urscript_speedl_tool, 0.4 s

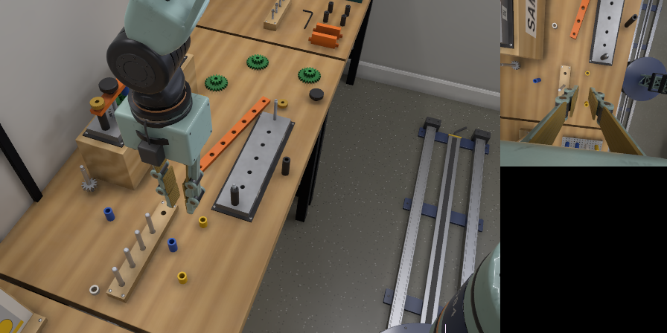R -125 719 502, 1 100 1, 93 0 -36, 28. Camera 878, 0 78 62, 100 0 0

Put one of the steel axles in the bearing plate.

speedl(in_tool([-0.196, -0.104, 0.038, -0.01, 0.01, -0.01]), a=5)
rq_move(192)
